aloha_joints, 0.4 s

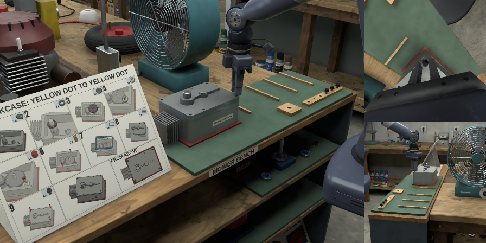R joints 0 32 88 0 60 133, 506 1 129, 0 0 -100, -74 68 0, 20. Torso joints 528. Base. Camera -48 1046 653, 52 -71 -48, -81 -59 0
[-0.002, 0.562, 1.533, 0.000, 1.043, 2.314, 0.18, 0.528, 0.000, 0.000, 0.000]

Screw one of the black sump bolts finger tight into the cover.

[-0.002, 0.562, 1.532, 0.000, 1.046, 1.342, 0.18, 0.528, 0.000, 0.000, 0.000]
